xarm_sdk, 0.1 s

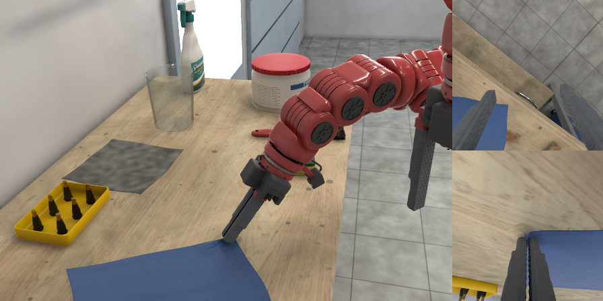R 791 -234 20, 55 -16 -82, 28 96 0, 3. L 706 97 221, 0 0 -100, 0 100 0, 80. Camera 1096 342 529, -41 -78 -47, -87 49 -4
right.set_servo_cartesian([791.4, -233.5, 19.5, -180.0, 34.8, 163.5])
right.set_gripper_position(28)
left.set_servo_cartesian([706.3, 96.9, 221.2, -180.0, -0.2, 179.9])
left.set_gripper_position(850)

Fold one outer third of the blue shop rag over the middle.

right.set_servo_cartesian([787.5, -276.8, 21.3, -180.2, 35.7, 170.4])
right.set_gripper_position(62)
left.set_servo_cartesian([706.1, 96.6, 221.3, -180.0, -0.1, 180.0])
